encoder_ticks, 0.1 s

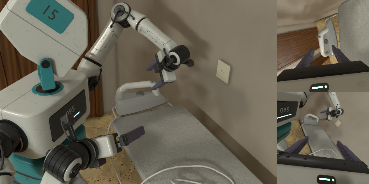R joints 51 38 -9 122 -69 84 -40, 364 -69 1132, 5 93 -36, 90 11 42, 128. L joints -19 144 13 105 -55 113 65, 273 445 1062, -57 44 -69, 46 -52 -72, 80. Torso joints 280. Camera 684 -701 1669, -34 81 -49, 92 39 0
2632,2475,1949,3436,1266,3008,1588,128,1835,3687,2202,3241,1425,3329,2792,80,280

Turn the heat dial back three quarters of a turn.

done
